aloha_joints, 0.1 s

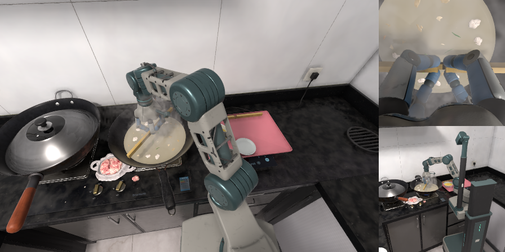R joints -19 -25 26 90 0 65 -64, 515 351 168, 0 0 -100, -32 95 0, 16, tips 0 -17 156, 17 0 156, 0 18 156, -18 0 157. Torso joints 595. Base. Head 2 49. Camera 18 166 756, 66 2 -75, 3 -100 0
[-0.339, -0.439, 0.447, 1.564, -0.005, 1.131, -1.114, 0.10, 0.000, -0.017, 0.156, 0.017, 0.000, 0.156, 0.000, 0.018, 0.156, -0.018, 0.000, 0.157, 0.595, 0.000, 0.000, 0.000, 0.030, 0.849]

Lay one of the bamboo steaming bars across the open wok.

[-0.339, -0.439, 0.447, 1.564, -0.005, 1.132, -1.114, 0.01, 0.000, -0.004, 0.150, -0.003, -0.002, 0.145, -0.001, -0.002, 0.146, 0.004, -0.002, 0.144, 0.595, 0.000, 0.000, 0.000, 0.032, 0.848]
